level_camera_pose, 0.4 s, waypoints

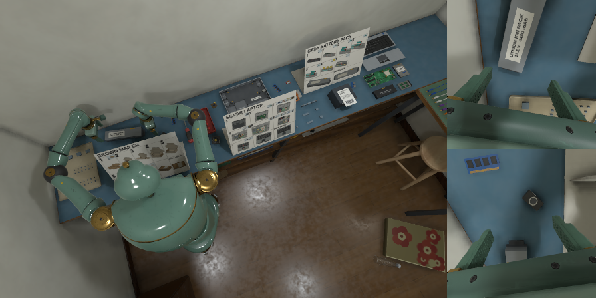R -443 1247 540, 0 100 0, 34 0 -94, 95. L -746 1231 493, 1 100 0, 20 0 -98, 90. Base. Camera 1354, -2 95 30, 100 2 0
R389812385500600500534500406095 L313808373501600500520500402090 B500500500

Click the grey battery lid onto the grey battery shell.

L303802369500600500523500403095
